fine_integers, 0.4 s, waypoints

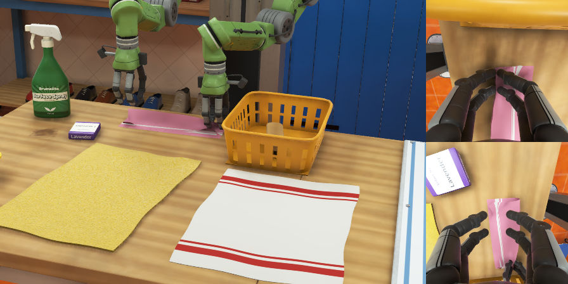R 525 -170 84, -7 0 -100, -100 1 7, 32, tips 18 -24 146, 18 24 147, -18 24 146, -18 -24 146. L 465 65 17, 0 5 -100, 100 0 0, 0, tips 18 7 147, 18 -9 148, -18 -8 147, -18 8 147. Camera 2175 548 685, -89 -26 -38, -29 96 3
52460,-17038,8355,21766,-22004,-775,3224,1849,-2400,14635,1842,2424,14700,-1842,2432,14646,-1842,-2431,14635,46535,6487,1746,-21930,-21942,-559,0,1809,656,14743,1842,-919,14766,-1842,-801,14750,-1842,812,14743

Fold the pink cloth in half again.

52476,-17050,8344,21767,-22006,-776,3204,1845,-2382,14631,1842,2412,14705,-1842,2451,14623,-1842,-2413,14627,45731,6471,2007,-21954,-21936,-556,0,1808,-787,14172,1842,974,13990,-1842,1013,13969,-1842,-1007,13962
